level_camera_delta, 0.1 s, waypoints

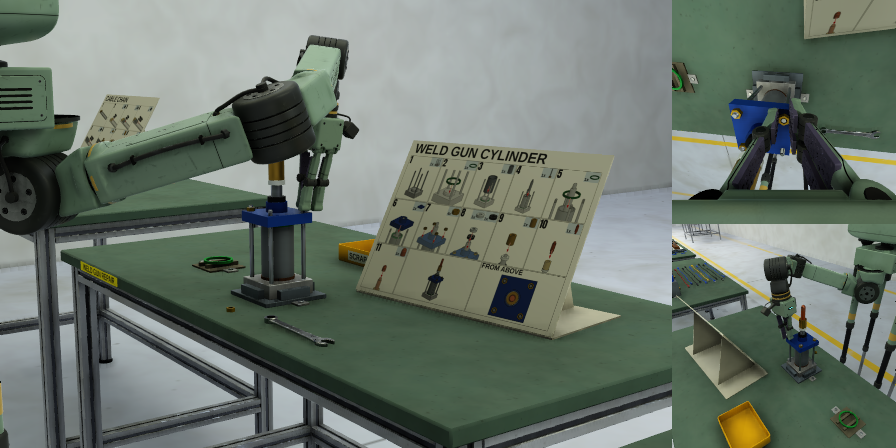R -51 234 1652, -14 99 2, 60 10 -80, 13. Base. Camera 408, 0 17 99, 100 0 0

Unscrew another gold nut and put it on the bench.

R498500503509439499497 B500500500
